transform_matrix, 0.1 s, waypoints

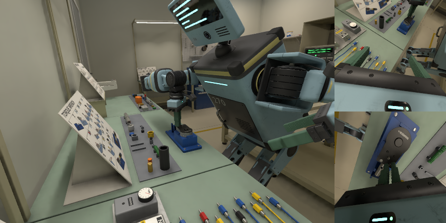R 345 -48 83, 0 -1 -100, 73 69 -1, 8. L 274 406 195, 34 -75 -58, -91 -41 0, 110. Base. Camera 632 651 368, -31 -91 -28, -94 34 -6
right matrix: -0.687 0.726 0.000 0.345 0.726 0.687 -0.008 -0.048 -0.006 -0.006 -1.000 0.083; gripper: 0.008
left matrix: 0.232 -0.913 0.336 0.274 -0.526 -0.408 -0.746 0.406 0.818 -0.004 -0.575 0.195; gripper: 0.110
base: 0.000 0.000 0.000

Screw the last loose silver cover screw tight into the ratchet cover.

right matrix: -0.184 0.983 -0.001 0.343 0.983 0.184 -0.010 -0.049 -0.010 -0.003 -1.000 0.083; gripper: 0.000
left matrix: 0.238 -0.913 0.333 0.275 -0.523 -0.409 -0.748 0.405 0.819 0.004 -0.574 0.196
